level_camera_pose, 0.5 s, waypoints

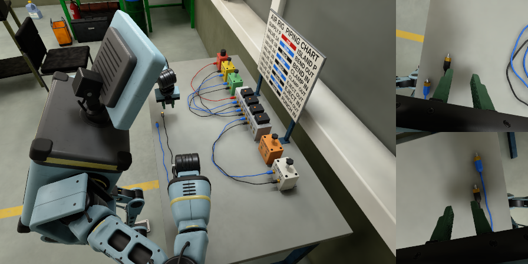R -17 787 349, 6 97 -25, -98 0 -22, 32. L -147 788 899, -6 97 25, 98 0 22, 32. Base. Camera 861, 0 74 67, 100 0 0
R496697337506597475402500478032 L463697475494597525598500522032 B500500500

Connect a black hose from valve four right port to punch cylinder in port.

R495696337506597475402500478032 L463697474494597526598500522032 B467500501
